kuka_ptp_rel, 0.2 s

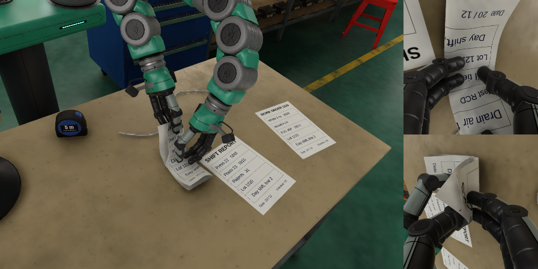R joints -1 13 -31 20 26 7 -136, 735 46 69, 61 -8 -79, -78 13 -61, 0, tips 0 -7 147, 12 3 148, -12 4 148. L joints 4 26 -4 5 28 28 79, 797 34 21, -9 -43 -90, -18 -88 44, 14, tips 0 16 146, 12 -15 147, -12 -15 146. Camera 1099 -372 602, -39 60 -70, 74 66 14

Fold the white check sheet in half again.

L: PTP_REL {A1 -0.03, A2 -0.10, A3 0.04, A4 0.02, A5 0.02, A6 0.07, A7 0.05}
L: GRIP(25.2)
